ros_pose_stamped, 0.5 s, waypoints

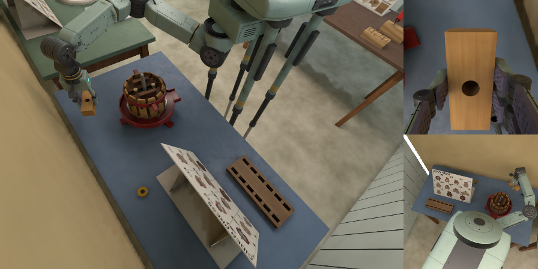R 778 -69 133, 1 0 -100, 95 -30 1, 43. Base. Camera 695 585 840, -33 -39 -86, -87 48 12
pose: {position: {x: 0.7776, y: -0.0685, z: 0.1330}, orientation: {x: 0.807, y: 0.590, z: 0.003, w: 0.003}}
gripper: {position: 0.0434}
base: {forward: 0.0000, left: 0.0000, turn_left: 0.000}

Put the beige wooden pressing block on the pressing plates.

pose: {position: {x: 0.6443, y: -0.0363, z: 0.2683}, orientation: {x: 0.751, y: 0.661, z: -0.001, w: 0.002}}
gripper: {position: 0.0338}
